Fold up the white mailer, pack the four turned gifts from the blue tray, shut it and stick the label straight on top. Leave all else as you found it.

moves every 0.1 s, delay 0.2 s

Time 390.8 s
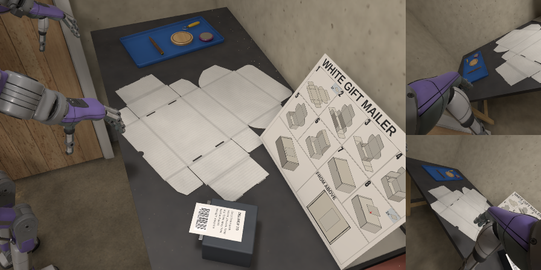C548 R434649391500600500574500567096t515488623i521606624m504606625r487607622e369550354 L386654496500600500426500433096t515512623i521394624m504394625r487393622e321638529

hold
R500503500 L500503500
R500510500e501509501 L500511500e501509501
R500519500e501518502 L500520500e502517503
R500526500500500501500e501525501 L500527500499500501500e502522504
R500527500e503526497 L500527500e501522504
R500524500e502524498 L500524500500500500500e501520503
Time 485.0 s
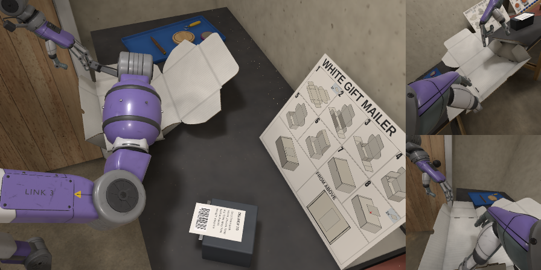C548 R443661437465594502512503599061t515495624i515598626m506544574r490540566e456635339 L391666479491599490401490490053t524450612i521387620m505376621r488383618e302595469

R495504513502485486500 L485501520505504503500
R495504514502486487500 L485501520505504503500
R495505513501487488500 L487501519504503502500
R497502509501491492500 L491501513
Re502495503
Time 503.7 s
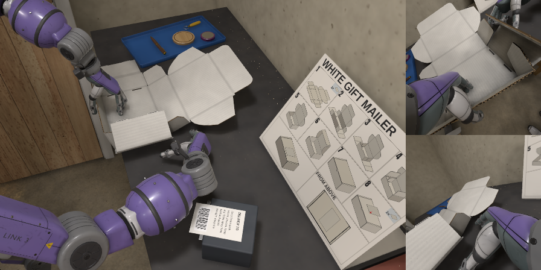C548 R480690421437556554566503575071t515488623i515604624m506543574r490540566e438656330 L420688453465592481414461468063t519476625i521396625m504398625r486389620e351603477

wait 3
R499506512500500503500t500507501i500496501
R497511522500500505500i500495501
R495510524501499504500i500495501
R496506518502499502500t500508502i500496501r500500499
R497503513503499501500t500501500i500504499
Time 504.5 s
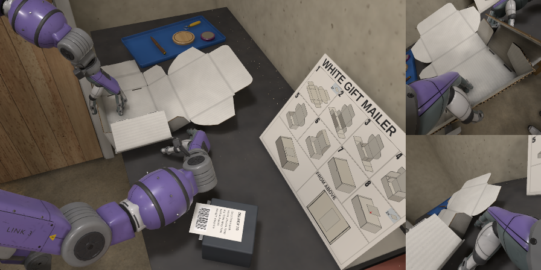C548 R479692427434553554566505575061t516494624i515597626m506543574r490540566e439655335 L420688453465592481414461468063t519476625i521396625m504398625r486389620e351603477

R497502512503499500500t500504501i500503499
R494499510504499498500t500510501i500495501m500500498r500501498
R490497506506499496500t500519501i500485502m500500497r500500497
R486497503504498497500m500500497r500500497
R484498502502496499500t500509500m500500497r500500497
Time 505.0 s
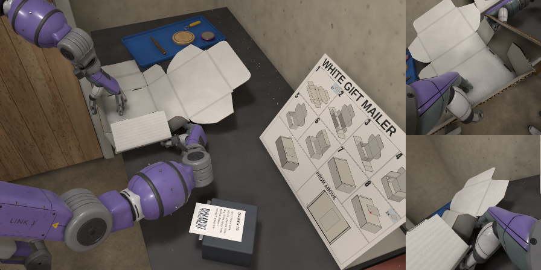C548 R476692432434550556564500577049t516503626i515591628m506543573r490540564e438653341 L420688453465592481414461468063t519476625i521396625m504399625r486389620e351603477

R484497500500495501500t500480498i500516496m500500502r500500503
R484496498500495504500t501474497i500520495m500500502
R486491497498498508500t502474496i500520495m500500504 Lm500493501r503505502
R489488497496501511500t501493498i501512496e499504488 Lm500491500r504509502
R490489500493506511500t500503500e499505483 L493513498494500510500m500489499r506512503
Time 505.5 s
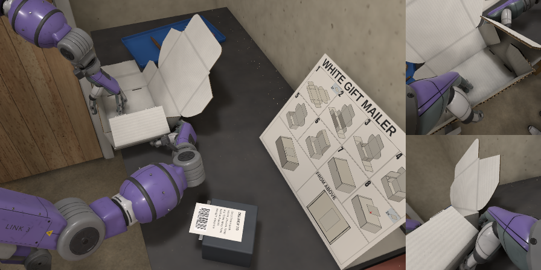C548 R468690432430548553560499580062t515494624i514600625m506544573r490540565e434657338 L420688453465592481414461468063t519476625i521396625m504399625r486389620e351603477

R492492503492510510500t500506502i502501500m500500501e497506482 L495512498493500514500m500487499r507514503
R493494504491512510500t500504501i502497501e495506485 L496510499493500515500m500487499
R495494504490512510500i502494503e495504490 L496509499493500515500m501489499r499499500
R495494504489511510500i501492503 L496509500493500515500
R495494504489508511500i500491503 L496509499493500515500
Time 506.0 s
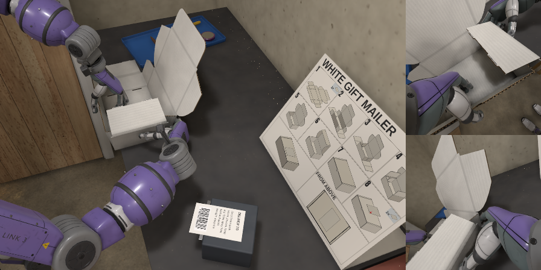C548 R464685432429541557569521570066t514494624i515608622m506544575r490540566e433660331 L421687454457588478418452469063t519475625i521396625m504398624r492404624e355602477

R494495503489505512500i500491503 L497510500494500515500i500498499m500497502r497492498
R494494502488502513500t503501501i500490503m500500499 L497509499494500515500i500497499m501499503
R496497501492501509500i499489503 L496510499495500512500i500495498m501500503
Rt503501501i499488503 Li501492497m501497502r497491498
Ri499489502 Lm502493501r496488497
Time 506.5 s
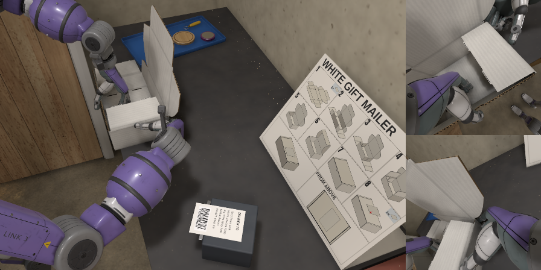C548 R462681433428538558569546556064t514495624i516604624m506544574r490540566e434659331 L423685454445579473426439472063t519476625i521396625m504398625r488397622e362602474

Rt502501500i498489502 Lm502488499r495486495
Rt500503501i499492502
Rt500507501i499489502m500500498r500500498 Li501499500m500491498r499496498
R499501502497499503500i500490502m500500497r500500497 Li501499500m500487497r500496499
R500499504493500508500m500500497 Lm500484496r501496499
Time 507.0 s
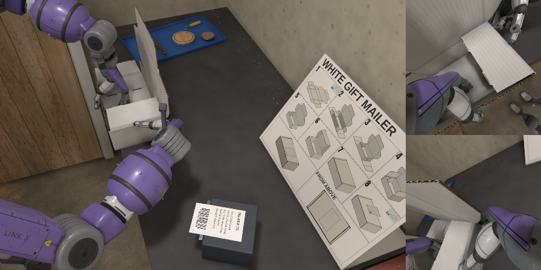C548 R461681433428538558569547555062t515496625i516601625m506544574r490540566e435659331 L422685454444578473427438472064t519475625i521394624m504398626r487394621e364602474

R500498505491504511500i499490502m500500497r500500497 Li501500500m500482495r502495500
R497499505493511509500t501502500m500500497 Li501499500m500481496r502496500
R493501504497516503500t500501500m500500497r500501498 L493513498496501506500i501497499m500481495r503497500
R491503504500518498500m500500497r500501498 Li499498500m499496501r500498500
R491504504502517495500t500498500i499493502r500501498e476515486 Li499498499m499493500r500497499
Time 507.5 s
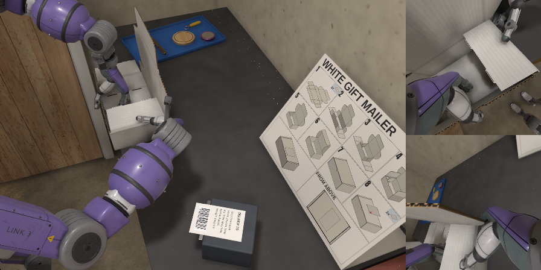C548 R462680434429535562568559544056t515501626i516600625m506544569r490540561e436657333 L422685454444578473427438472065t519476625i522395625m504397625r488394622e364602474

R491506504504516492500t500497500i499494501e479513484 Li498497499r500496499
R493506504504514491500i499495501m500500501r500500501e481511487 Li498501501m499490500r501494498
R497505503503508493500t499502500i499493501 Li498504502m499488499r502492497
R501504504502502495500t499506501i499490502m500500499r500500499 Lt499498500i499504501m500486498r502490496
R504505503502500495500i499489502m500500497r500501497
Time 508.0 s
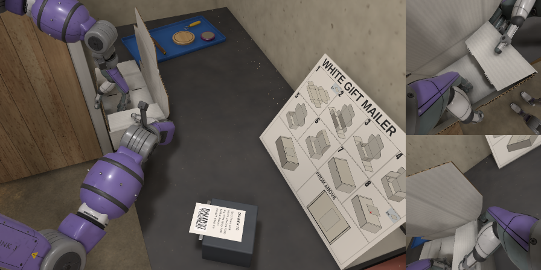C548 R459681436454538580584548525059t516498625i516600625m506544567r490541560e426664326 L423685454444578473427438472064t519476625i521396625m503398625r487395622e364602474

R504504503501500496500t500504500i500491501 Lt500498500i502495499m501493500r501497500
Rt499503500i500494501m500501498r500501498 Lm501491500r501496500
R501503502500500499500t498503500 Lm501490500r502496500
Rt498502500i500497500 Lm501488499
Rt498501500i500497500m500500502r500500501 Lm500486498r501493499
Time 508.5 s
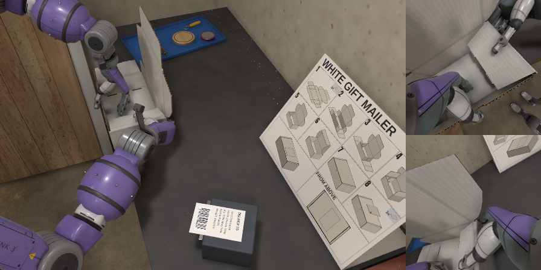C548 R461682437457539581587543525055t517500625i515595626m506544564r490542557e424665326 L423685454443578473427438472064t519477625i521397625m504398625r488395622e364602474

Rt498499500i500499500m500499503r500499503 L492509497m500484497r501491498
Ri500499500m500499504r500499504 L492501496
Rt498499499i500499500m500500504r500499504 L492494496497501503500
Rm500500504r500499503 L493491497499501495500m499501501r500503499e483491506
Rm500500504r500499502 L494489497503500487500m500508502r499505501
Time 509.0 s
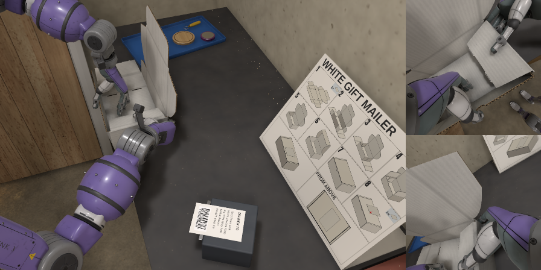C548 R461682437457539582587542525058t518497625i515597625m507543567r490542560e424665326 L421684454442577473428436472067t519476625i521396625m504391624r488388621e364602474

Rt497500500r500499502 L494489498505500483500m500510502r499505501
Ri499499500 L494490497506500482500m500503500
Rm500500501 L495492498506500482500
Rm500500502r500500501 L495491498504500482500m500498500
L496490497500499482500m500499500
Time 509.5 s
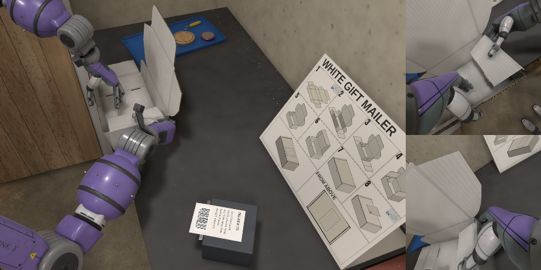C548 R461682437457539581587542526060t517496624i515598625m507543571r490540564e424665326 L419679453464591481414459469063t519474625i521396625m504395626r488393622e351598478

L496488495496499483500
R500502500 L497487493492498484500
L497486492489498484500
L497486492488498484500
L499487489489498485500
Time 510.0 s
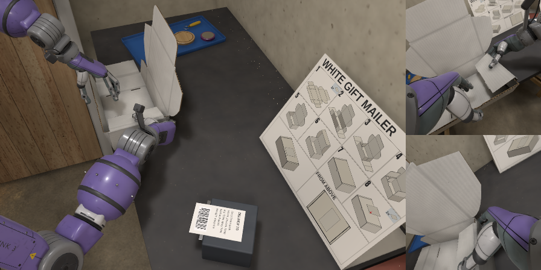C548 R461682437457539581587542526060t517495624i515598625m507543571r490540564e424665326 L419673450493597476407485468064t519474625i521396625m504394625r488393622e333599478

L503491481490498488500
L508498474493499492500
L511508470e516510502
L511518471499500498500e522514502
L508526482
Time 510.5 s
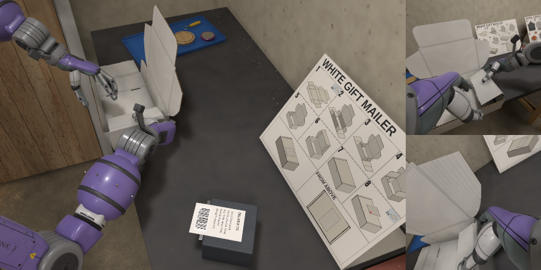C548 R461682437457539581587542526060t517495624i515598625m507543572r490540564e424665326 L421668441514591461406500467064t519474625i521396625m504394625r488393622e323601477

R501501500499498502500 L503527491
R504500499497493507500 L501517498
R507498497496488511500
R509496496495484511500t498501500
R508496496496483508500 Lm500499500
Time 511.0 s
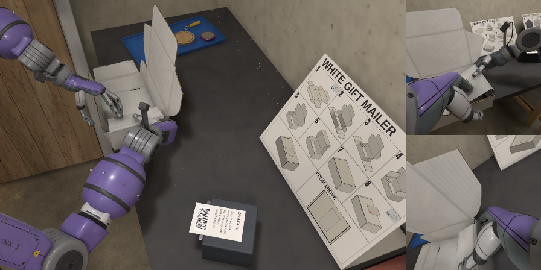C548 R461682437450538578583548529059t516496624i515598625m507543572r490540564e427664326 L423678434515591460406501466064t519474625i521396625m504394625r488393622e330608477

R508497497498481504500t500501500i500498500
R506500496501481499500t500498500i500501500m500500502r500500502
R504502496505485493500 Lm500499499
R501505496509490489500
R498507496511495487500 Lm500500499
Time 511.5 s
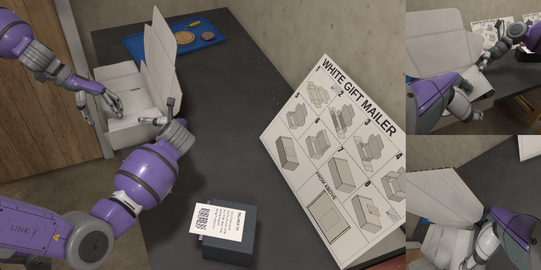C548 R464681434426536557566555551059t515496624i515597625m507543574r490540565e440655331 L424678434515591461406501466064t519474625i521396625m504393625r488393622e330608477

R496508496512499486500 Lm500501500
R495507497513502485500t500501500 Lm500501501
R495508498514504485500
R496509499513505485500 Lm500501501
R497508499511504488500 Lm500501501
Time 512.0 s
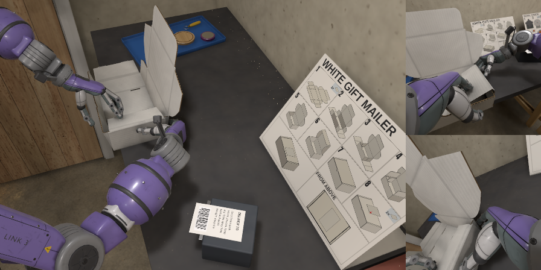C548 R463684432433542562574526562061t515495624i515598625m507543575r490540566e435659327 L424678434515591461406501466064t519474625i521396625m504393625r488393622e330608477

R498505500507503493500 Lm500502501
hold
hold
Lm501501500
Lm501501499
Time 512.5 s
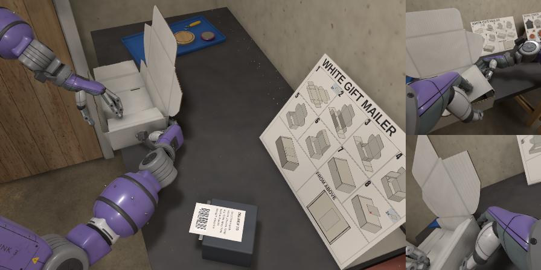C548 R462687432443542570579507560061t515495624i515598625m507543575r490540566e427664323 L424678434515591461406501466064t519474625i521396625m504394626r488393622e330608477

Lm501500498
R498500500 Lm500499498
Lm499498499
Lm499498500
Lm499498502
Lm499499503
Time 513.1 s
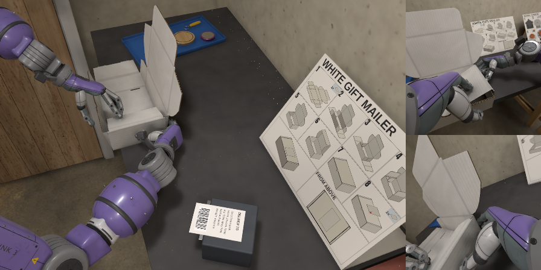C548 R462687432443542570579507561061t515495624i515598625m507543575r490540566e427664323 L423678434515591461406501466064t519474625i521396625m504394624r488393622e330608477

Lm499501503
Lm500503502
Lm500504500
Rt501500501 Lm501503498
R499500500 L502503499m502499497
R498500500 L508509499m502497496
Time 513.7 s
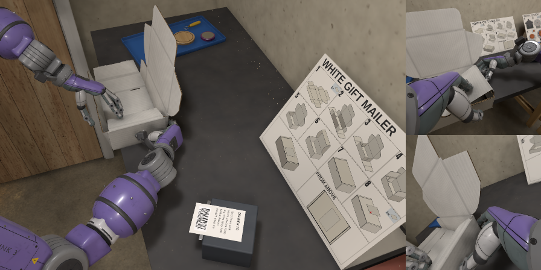C548 R462687432443542570579507560061t515495624i515598625m507543575r490540566e427664323 L424678434515591461406501466064t519474625i521396625m503394627r488393622e330608477

R497501500 L514514498m502496497
R497501501500501499500 L515516496500499501500i500498499m500496498
R496501501t501500499 L513516494i500495498m499499501
R495501501501501500500 L511520490i501492497m498501502
R495502502501501500500i501497501 L510522487499501502500m499503502
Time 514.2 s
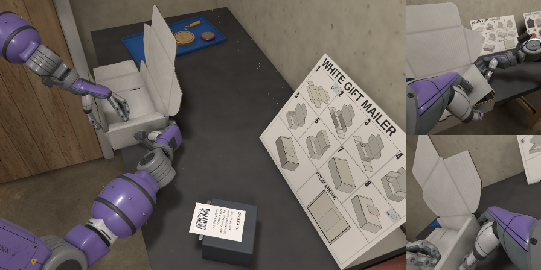C548 R461687432443543570580507560061t515495625i515599625m507543575r490540566e427664322 L428681434516591461406501466065t519474625i521398625m506392622r488393622e335611477

R494503503501502500500t503499499i502494502 L509522485i504492497
R493503505501503499500t504499499i502492503 L508521483i507492497m500502502
R492502505i503490504 L508521481i511493497m500504504
R491502506501502499500t507502501i503487504 L507519480i511495498m501508505
R502502501500500501500t508502501i503484505 L501501501499501501500i511500500m502508505
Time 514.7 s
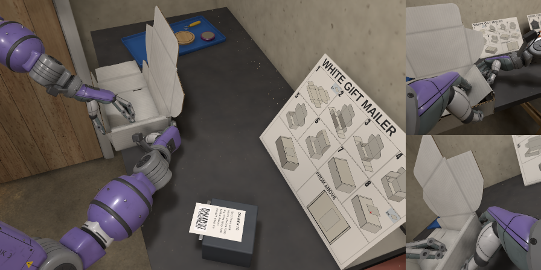C548 R461687431446543573582505557066t511494623i514606623m507543575r490540566e425665321 L432684432522591464408507462069t519477625i518392623m503393623r488393622e337617475

R502502501500499501500i503481505 L499501502499502501500i511501500m504508505
R500500502t507504502i502484504 Li505504502m504505504
Rt504503502 Li489504501m499492498
Rt503504502i500490502 L501502497t498492499i489505502m497488496
Rt503505501 Lt497492499i490507502m496490495
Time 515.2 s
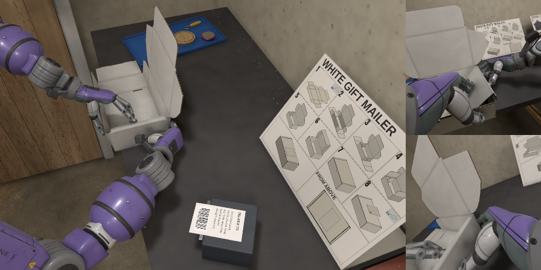C548 R463687431446543573582505558062t516493623i516598626m507543575r490540566e426665321 L433684433525591466409510460071t520482626i529393624m505400627r488393622e336619475

R496500502i500491501 L502501500t497492499i491507501m497491495
R495500501t502506501 L502500502t499492499i494507501m501500500
R494500501500500501500i500492501 L502499503t501491499i498505501m502504502
R494500500 L503498503
R494500500 L504498503
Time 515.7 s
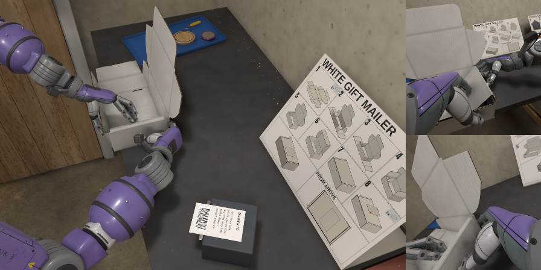C548 R462687431446543573582505558061t516494624i515597626m507543575r490540566e426665321 L433683432523591464408508462075t516484626i514399625m502387622r488393622e337618475

R494501500t502505501i501491501 L506499503
R494501501 L506500503t503487499i507491498m501501501
Rt501504501 L505500502i510491498
Rt501502501 Lt505486499i510492498
Rt501501500i501486503 Lt505486499i511493497
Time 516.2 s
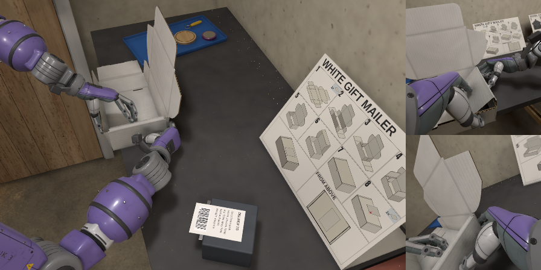C548 R461687431446542573582506558060t516497625i515601624m507543575r490540566e425665320 L434683433522591464408507462076t515488626i516402626m504393625r488393622e338617475

Rt502499500 Lt506486499i509493497
Rt502498499 Li505493497
Rt502498500 Li495501501
Rt501498500i500493502
Rt501498500
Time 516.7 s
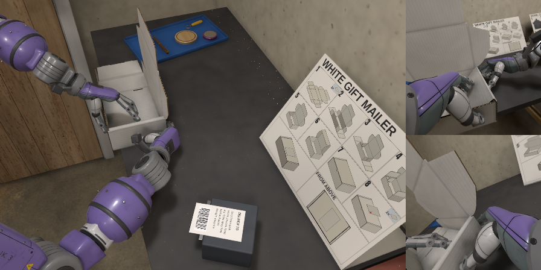C548 R461687431446542572581506558057t516498625i515596626m507543575r490540566e425665320 L434683434522591464408507462077t518483626i530388622m504393625r488393622e338617475

Ri500494501
Rt501498499i500495500
Lt500482499i496506502
Rt501498499i500496500 Lt499477498i494508503
Rt501498500 Lt498478498i493509503
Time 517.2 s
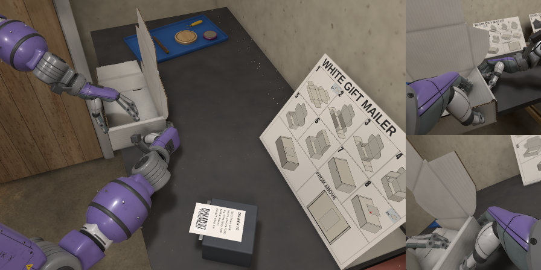C548 R461687431446542573582505557058t515496625i515596626m507543575r490540566e425665320 L434683433522591464408507462076t518483626i524391623m504393625r488393622e338617475

Ri501493502 Li496510503
Li500506502
Li505501501
Ri500489502 Lt502485497i510493498
R496501500499499501500
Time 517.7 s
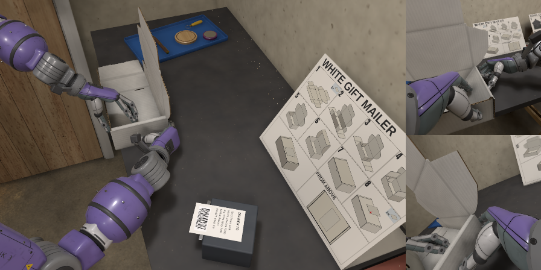C548 R461687431446542573582505557063t515494624i515602625m507543575r490540566e424665320 L434683433522591464408507462063t515475627i516401626m504393625r488393622e338617475

Ri500488502
hold
Rt500501500i501486503
hold
Ri501485503
Ri501484503 L501498501
R496502501 L499498501499502501500
R496502501500500500500i500484503 L497498500498503502500
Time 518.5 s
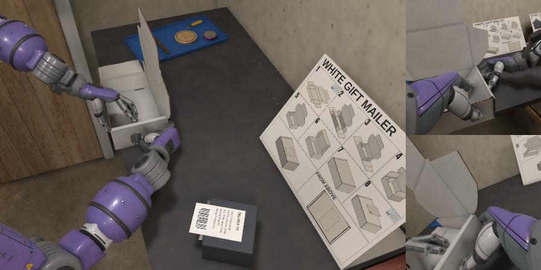C548 R461686431446543573582506557063t515494624i515602625m507543575r490540566e425665320 L434683433522591464408507462064t516475627i525399626m504393625r488393622e338617475

R496501501i500485503 L496497501498503503500
Ri500486502 L495497501499503503500
R496501501500500501500t500502501 L494498500499504503500
R496501501t500501500 L494499500498504503500
Ri501492501 L494498500498504503500
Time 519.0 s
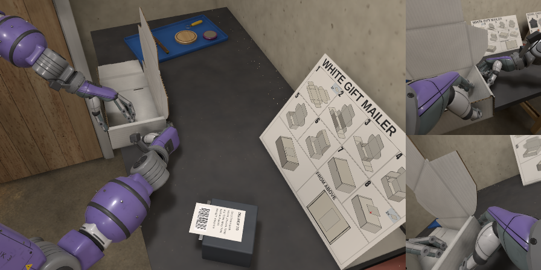C548 R460687431447543573582506557060t515494624i515595626m507543575r490540566e424665320 L432682433517591461406502465061t517472626i525397625m504393625r488393622e338614476

R497501501500500500500i500494501 L495498500499503502500t504489498i492496498
Ri500496501 Lt505491498i490494497
Rt500502501i500498501 Lt506492498i490492496
Ri500499500 Li493492496
Rt500502501 Li499494498
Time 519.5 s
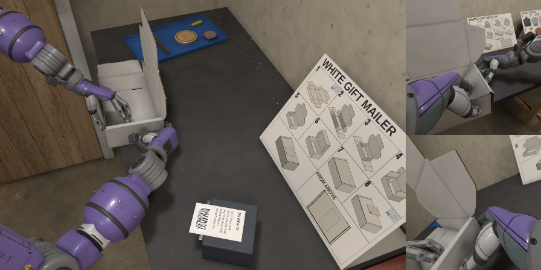C548 R460687431447542574583506556059t515494624i515592627m507543575r490540566e423665320 L428682433511590459405498470056t518465625i519396624m504393625r488393622e337611477

Ri500498500 Li504500501
Rt500502500i501498500 Lt502494499i506504502
Ri501498500 Lt501494499
Ri501498500 Lt500494498i505505502
R499500501 L501499500t499493498i505504502
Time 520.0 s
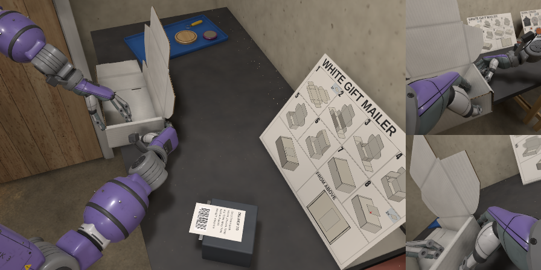C548 R460687431447542573582506556060t515495625i515596626m507543575r490540566e423665320 L428682433511590459405498470057t521465625i518392623m504393625r488393622e337610477

Ri500497501 Li505502501
Lt499494498i504498499
Li501496498
hold
R496500500500501500500 L500501500500501500500
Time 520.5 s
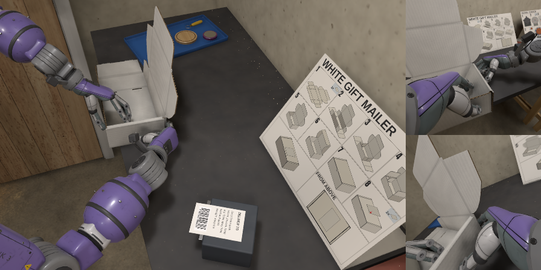C548 R460687431447542573582506556060t515496624i515599625m507543575r490540566e423665320 L428682433511590459405498470054t519464625i524397625m504393625r488393622e337610477

R494500500 L498504501
R491501500500501500500i501496501 L497505502500502500500
R490501500500501500500t501500500 L496506502
R492500500500501500500 L498508501500501500500
Rt502499500i500494501 L500511497e505503499
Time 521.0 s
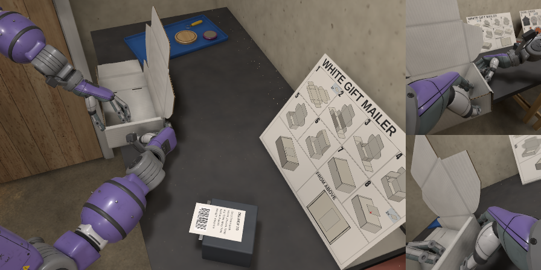C548 R458687431448542574583506555060t514496624i515600625m507543575r490540566e422666319 L428683433510590458404498471054t518464625i524397625m504393625r488393622e337611477

Ri500493501 L502512494e508505499
Rt502498500 L503511492e507508498
R497501501500501500500 L503507490e506509498
R497501501501502499500t502498500i500493502 L504500490e505506498
R496502501501502499500t503499500i500493502 L504496489
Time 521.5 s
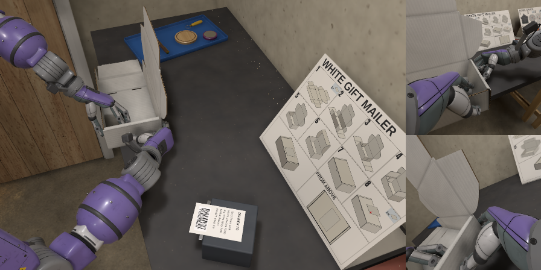C548 R457687431449543575584506554061t514496624i515600625m507543575r490540566e420667319 L427688432510590458404498472054t518464625i524397625m504393626r488393622e338613476

R496502502501503499500i500493502 L505494488
R496502503501503499500 L505492488
R496502503501503499500i500494501 L505491488
R495502503501503499500t503503501 L505492489t506493498i500494498
L504494490499502499500t508494498i503492497
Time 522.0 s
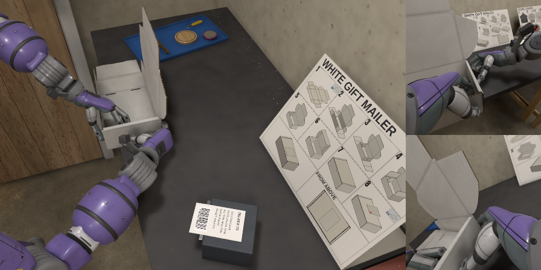C548 R457687431452542577586504551063t515492624i515597626m507543575r490540566e418667319 L428687427509591459404497471055t515466625i521398625m504393626r488393622e340615476

Rt503506502i500497501 L504498493t510494499i507492498
Rt503506502i500498501 L504501494t509494499i511492498
Rt503507502 L504504495
Rt504507501i500497500 L504506494t503494498i511491497
L504507494
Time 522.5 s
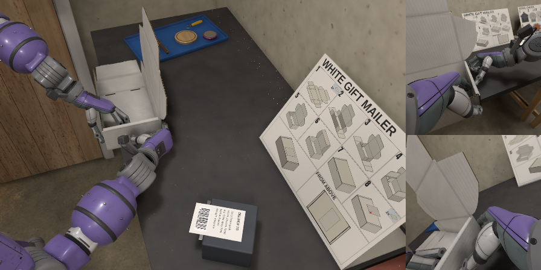C548 R457687431454542578586503550063t514492624i515597626m507543575r490540566e418667318 L429687425509591459405496470056t522465625i516395624m504393625r488393622e341616475

Rt505507501 L503508494
L503509494
Rt506508502i501497500 L503509494
L503508494
Rt506509502i501497501
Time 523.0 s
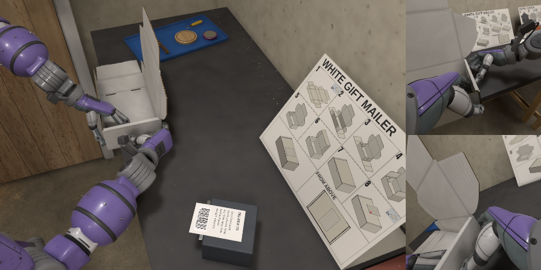C548 R457687430453542578586503550063t513493624i515598625m507543575r490540566e418667318 L429690425511591459405498470060t526465625i518387621m504393625r488393622e340618475

Lt493493498
Rt507509502 L502503495t489492498
Lt486492498r499501500
R495503505500501500500i501495501 L501503496t488491497
R494503504500500500500 L500502497499504501500t493491497r499502500
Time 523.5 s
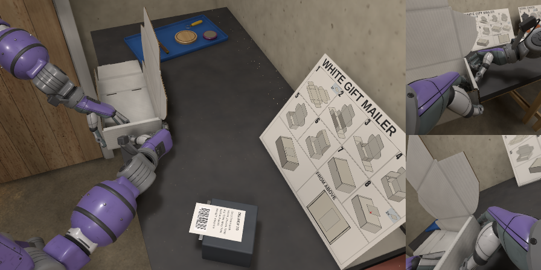C548 R457687430453542578586503550062t514494624i515599625m507543575r490540566e418667318 L429691425511591459405498470061t522465625i518385620m504393626r488392621e340619474

R493503503500499500500t506509502 L499501498499505501500t500492498r499503500
R493502502500499500500 L498500499
R495501501499496502500i500493502 L499500500
R499500500497491504500i500492502 L500500500
R502497501494490508500t504504501i500491503
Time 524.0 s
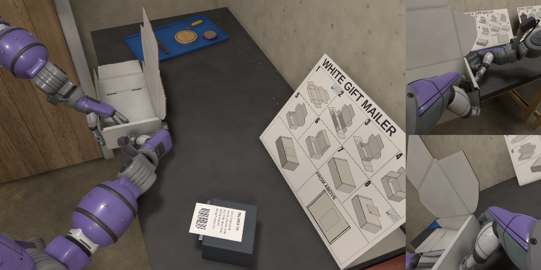C548 R456687430452542577585503552060t516497625i516601625m507543575r490540566e418667317 L428691426511590459404498471061t515465625i519384620m504393626r488393621e340618474

R502495501490493512500t502501500i500490502
R501494502488496514500t497495499i500490502
R501493502488496514500t495493499i500489502
R501493502488496514500t495494499 Lt503492498r499499501
R502494503488496515500 Lt504492498i505504502r499499502
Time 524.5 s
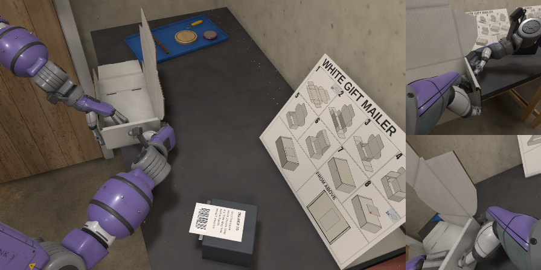C548 R457685430438542566577521560055t520501626i515600625m507543575r490540566e428663320 L428691426510590458404498472062t516465625i521385620m504393626r488394621e340618475

R502494504487496515500t499499499 Lt505492498r498501502
R501494504487497514500i501490502 Li503505503r496499501
R499495504489500512500 Lr494497500
R497496504492505510500 Lt501491498r493496499
R494498504495510508500
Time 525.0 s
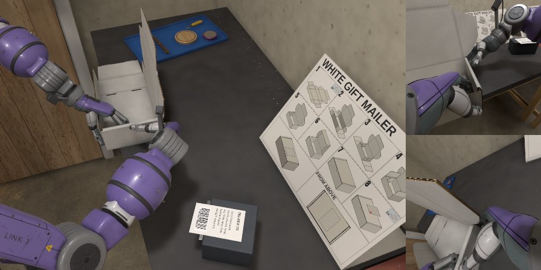C548 R459681430425538554566551555061t515495624i515599625m507543575r490540566e437657327 L428691426510591459404498472062t520466626i522386621m504393626r489395623e340618475

R492499504497514505500i500490501
R491501502501512499500
R490503501506507492500
R491504499508503488500
R491505498509501487500i500490502
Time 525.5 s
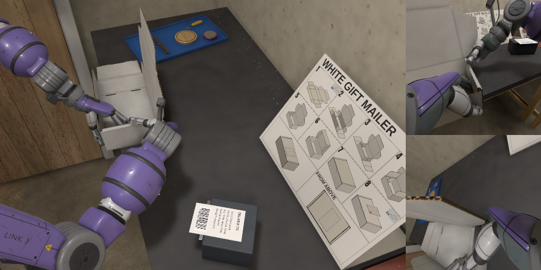C548 R458680432432535565569561539061t515495624i515599625m507543575r490540566e435659326 L428691426510590459404498473062t520467626i522388622m504393626r486392622e340618475

R492506499508500487500
R492508499508500487500
R491509499508500487500t491502500
R491510499508500486500
R492509499505500489500t487502501i502490502
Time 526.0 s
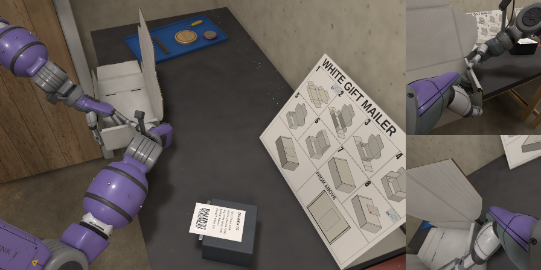C548 R456682432444540572582538543063t525493624i514598625m507543575r490540566e427663320 L428691426510591459404499473062t519468626i522388622m504393626r486392622e340618475

R493509499502500493500t482502501
Rt478502501i502491502
Rt475502501
Rt473503500
Rt470503500
